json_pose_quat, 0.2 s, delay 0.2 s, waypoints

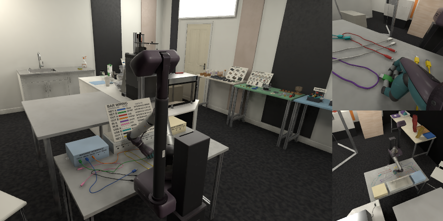R 494 -201 -3, 9 -46 -88, -98 -19 0, 4, tips 19 30 107, 18 57 109, 6 43 72, -10 40 63, -21 39 57. Base. Camera -661 619 901, 73 -59 -34, -62 -79 4
{"arm": {"position": [0.494, -0.201, -0.003], "rotation": [0.153, 0.750, -0.616, 0.186], "gripper": 0.004, "thumb": [0.019, 0.030, 0.107], "index": [0.018, 0.057, 0.109], "middle": [0.006, 0.043, 0.072], "ring": [-0.010, 0.040, 0.063], "little": [-0.021, 0.039, 0.057]}, "base": [0.000, 0.000, 0.000]}

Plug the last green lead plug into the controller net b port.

{"arm": {"position": [0.493, -0.202, 0.014], "gripper": 0.000, "thumb": [0.018, 0.036, 0.103], "index": [0.020, 0.047, 0.103], "middle": [0.006, 0.043, 0.067], "ring": [-0.010, 0.040, 0.059], "little": [-0.021, 0.039, 0.054]}}
